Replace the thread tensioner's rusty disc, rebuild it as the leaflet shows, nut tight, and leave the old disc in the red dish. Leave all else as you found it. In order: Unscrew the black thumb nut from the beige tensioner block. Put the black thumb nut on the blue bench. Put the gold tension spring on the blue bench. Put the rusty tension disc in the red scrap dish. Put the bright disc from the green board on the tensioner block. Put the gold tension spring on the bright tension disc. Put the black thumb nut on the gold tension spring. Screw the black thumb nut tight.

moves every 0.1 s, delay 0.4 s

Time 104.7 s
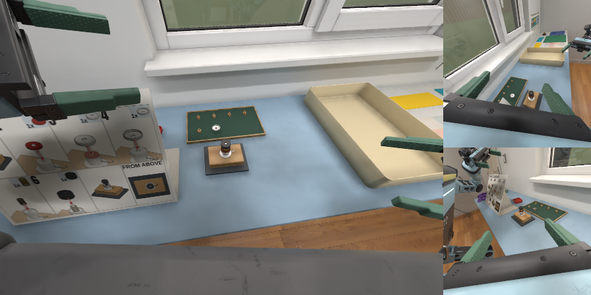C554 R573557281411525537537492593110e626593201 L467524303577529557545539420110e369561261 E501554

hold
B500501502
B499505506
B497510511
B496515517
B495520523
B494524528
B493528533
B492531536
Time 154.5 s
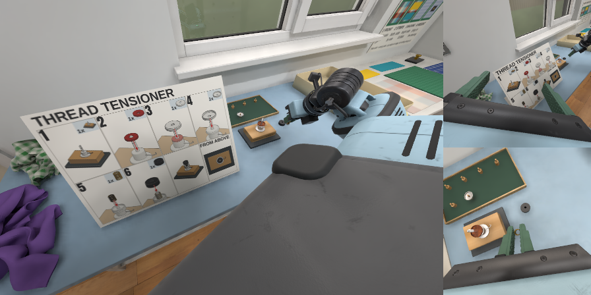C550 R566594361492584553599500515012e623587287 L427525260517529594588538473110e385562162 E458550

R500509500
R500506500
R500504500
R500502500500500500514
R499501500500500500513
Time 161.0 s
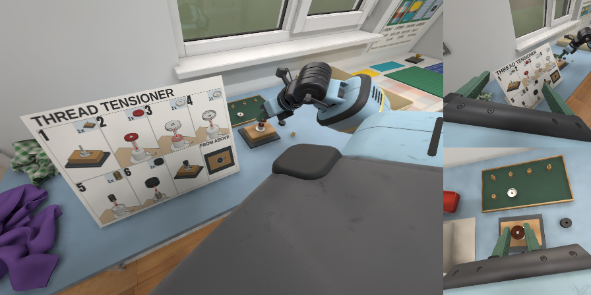C550 R536588361471583548586500551028e620571308 L427525260517529594588538473110e385562162 E458550

R500516500498501499500
R500515500498501499515
R500502500500500500512
hold
R500500500
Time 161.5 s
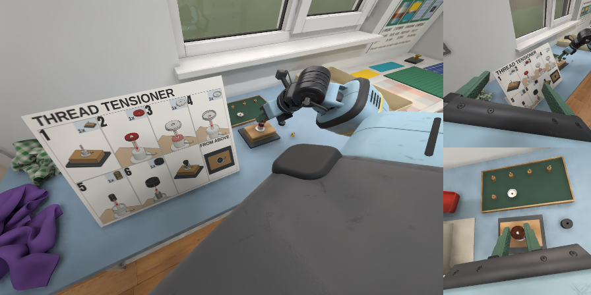C549 R536591362471582549586500551029e620573307 L427525260517529594588539473110e385562162 E458550

hold
hold
R500500500500500500478
hold
hold
hold
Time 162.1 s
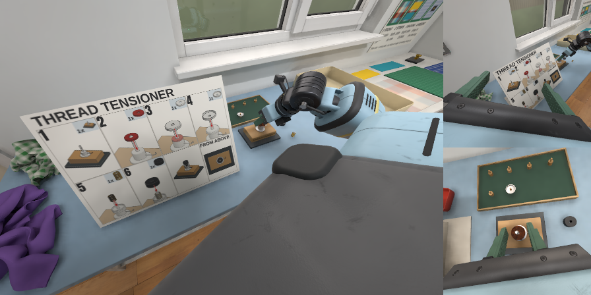C550 R536593361471583548586500551041e620573307 L427525260517529594588539473110e385562162 E458550

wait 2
R500498500
R500495500
R500492500
R500490500
R500490500
R500492500
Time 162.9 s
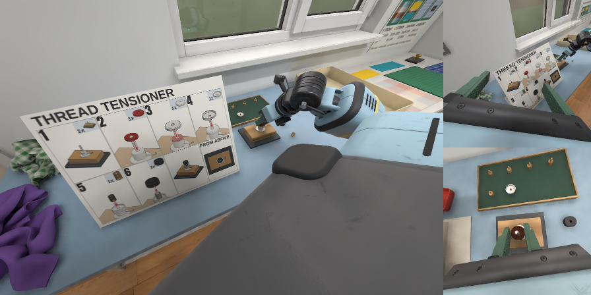C550 R536592361471583548586500551028e620573307 L427525260517529594588538473110e385562162 E458550

R500496500
hold
hold
R500494500
R500487500
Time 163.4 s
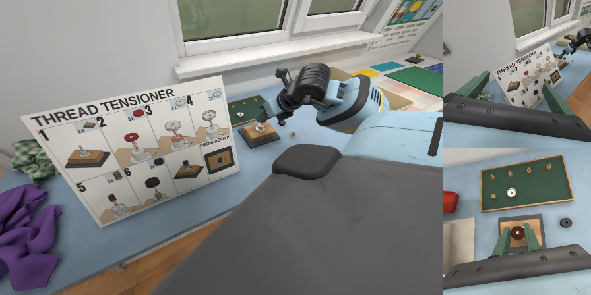C550 R536587361471583549586500551028e619571309 L427525260517529594588539473110e385562162 E458550

R500481500
R498479501500499500500
R488481504500494500500
R476486507500489500500e497467518
R466493511500485500500e495454521
